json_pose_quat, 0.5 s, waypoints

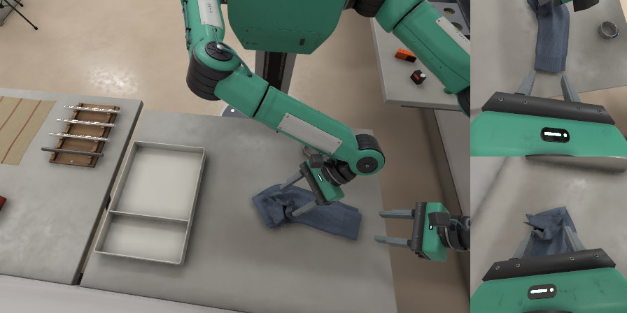R 629 79 860, 32 -61 -72, -88 -47 0, 65. L 672 300 870, -17 -62 -77, -97 26 0, 54. Base. Camera 864 -13 1514, -46 -10 -88, -15 99 -3
{"right": {"position": [0.629, 0.079, 0.860], "rotation": [0.193, 0.794, -0.479, 0.321], "gripper": 0.065}, "left": {"position": [0.672, 0.300, 0.870], "rotation": [0.271, 0.573, -0.745, 0.207], "gripper": 0.054}, "base": [0.000, 0.000, 0.000]}

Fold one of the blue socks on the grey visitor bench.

{"right": {"position": [0.636, 0.066, 0.896], "rotation": [0.135, 0.832, -0.485, 0.235]}}
